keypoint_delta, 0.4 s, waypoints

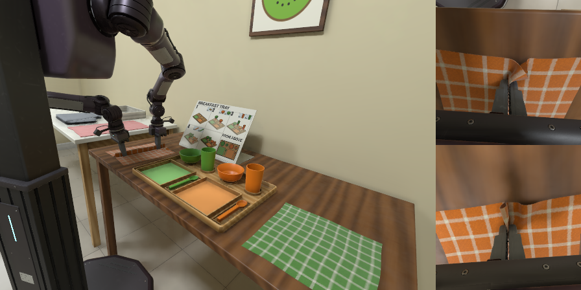R -313 402 1120, 0 100 0, 70 0 -71, 2. L -447 400 985, 13 98 13, -70 0 71, 2. Base. Camera 415, 2 31 95, 100 -7 0

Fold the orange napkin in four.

R500501500503501497497501503 L499501501503500495497500501 B500500500
